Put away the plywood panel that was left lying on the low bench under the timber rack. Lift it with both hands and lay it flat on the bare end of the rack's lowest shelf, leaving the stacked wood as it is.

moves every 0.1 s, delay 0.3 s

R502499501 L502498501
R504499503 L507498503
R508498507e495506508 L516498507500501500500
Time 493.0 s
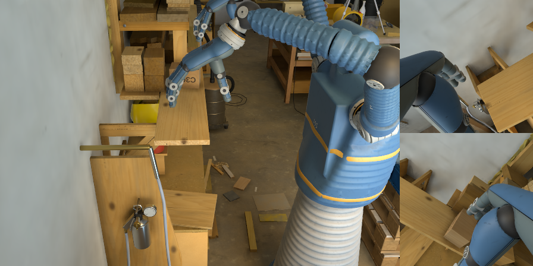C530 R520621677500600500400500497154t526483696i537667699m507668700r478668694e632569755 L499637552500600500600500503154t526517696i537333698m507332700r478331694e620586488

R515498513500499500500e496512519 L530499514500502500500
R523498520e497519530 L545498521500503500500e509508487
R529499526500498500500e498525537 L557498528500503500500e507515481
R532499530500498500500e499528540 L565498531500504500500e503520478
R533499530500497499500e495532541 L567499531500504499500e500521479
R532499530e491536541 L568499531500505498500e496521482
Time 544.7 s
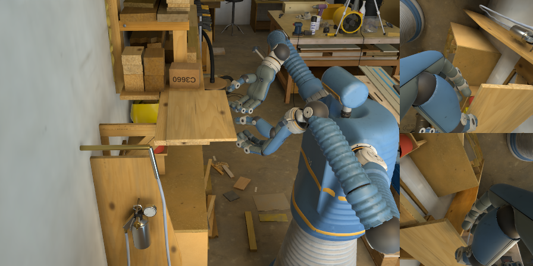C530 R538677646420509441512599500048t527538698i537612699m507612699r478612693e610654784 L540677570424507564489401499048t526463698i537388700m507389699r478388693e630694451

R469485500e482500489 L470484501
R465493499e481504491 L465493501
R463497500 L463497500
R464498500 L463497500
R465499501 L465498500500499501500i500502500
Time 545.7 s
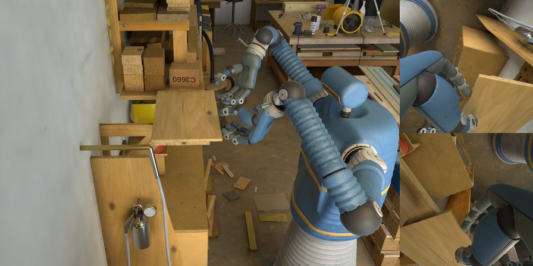C530 R519671646422518440522597500048t527538698i537612699m507612699r478612693e601652776 L521671569426516565478402499049t526463698i537387700m507389699r478388693e613686459

Li500503499
Ri500500501 Li500504499
R501499502
hold
Ri500501500 Li500505499
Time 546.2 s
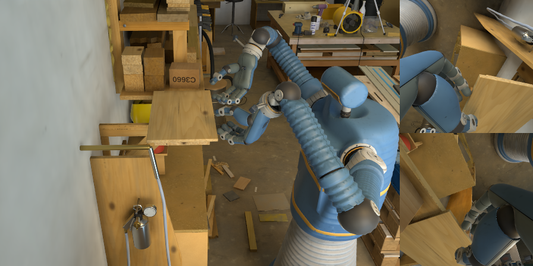C530 R517671645421517441522598500048t527537698i537611700m507612699r478612693e600652776 L519671569425516565479402499049t526463698i537387700m507389699r478388693e613686460

R509497502t500493499i500509499m500508500r500508500 L509495502t500509500i500495499m500490500r500490500
R522492502t500485500i499520499m500516500r500516500 L522491503t500517500i500484499m500482500r500483500
R540487502t500477500i499525499m500521500r500518501 L539486503t500524500i500474499m500479500r500481501e509498496
R555481503t500474500i500524500m500523500r500521501 L555482504t500526500i500472500m500477500r500478501e513497495
R559481503t500474500i500522500m500525500r500524500 L558481504t500526500i500475501m500474500r500474500
R552483503t500475500i500522500m500526500r500528499 L553483503t501521501i500476501m500472500r500473499
R538488502t501481499i500517500m500524500r500527499 L538488503t501516500m500477500r500477499
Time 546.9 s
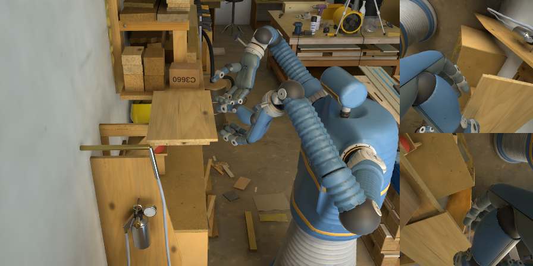C530 R523669646421517441521598500088t527519698i536634699m507631699r478630694e604651778 L525669569425515564479402499090t526483698i537366699m507368699r478369694e616686458

R521493502t500486498 L521493502t500513498r500485500
Ri500505500m500507500 L509497502i500496499r500493500
Ri500505499
hold
Lt500501500
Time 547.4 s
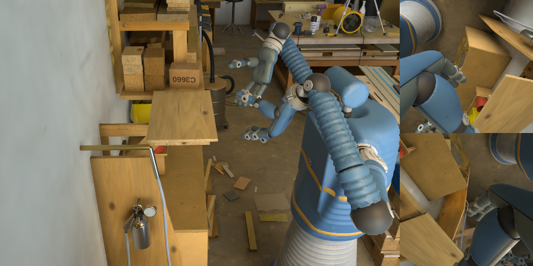C530 R539664646421517441521598500154t526483697i537664699m507667700r478668694e610648779 L541664570425515564479402499154t526516697i537337700m507333700r478331694e620684457

hold
hold
hold
L502499501
hold
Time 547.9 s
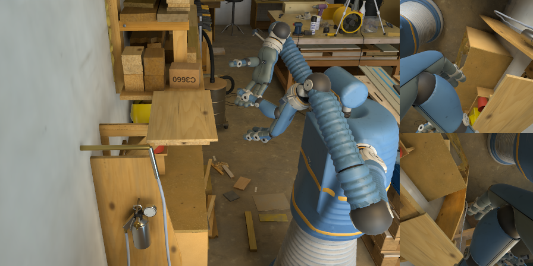C530 R539664646421517441522598500154t527483696i537667698m507667700r478669694e610648779 L542664570425515565479402499154t526518696i537333699m507333700r478331694e620684457

hold
hold
L502498502
hold
hold
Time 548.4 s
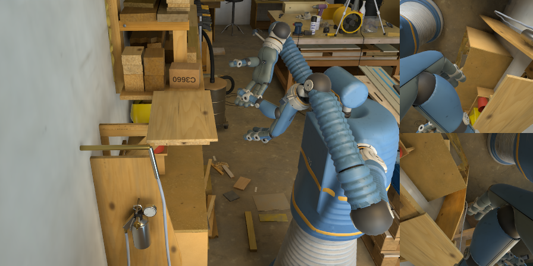C530 R539664646421517441522598500154t527483696i537667698m507667700r478669694e610648779 L542664570425515565479402499154t526518696i537333699m507333700r478331694e621684457

hold
hold
hold
hold
hold
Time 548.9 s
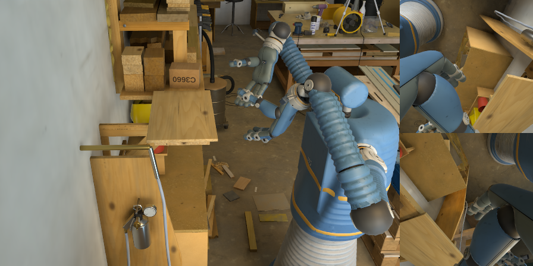C530 R539664646421517441522598500154t527483696i537667698m507667700r478669694e610648779 L542664570425516565479402499154t526518696i537333699m507333700r478331694e620684457

hold
hold
hold
hold
hold
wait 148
done
